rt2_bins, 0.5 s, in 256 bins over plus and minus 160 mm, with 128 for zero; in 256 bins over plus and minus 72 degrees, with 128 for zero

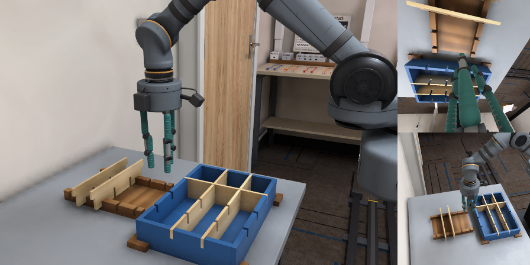R 583 126 104, -1 0 -100, 79 -61 -1, 42. Base. Camera 172 799 447, 40 -86 -32, -90 -43 0

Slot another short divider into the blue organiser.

0 207 144 121 128 128 186 172 128 128 128
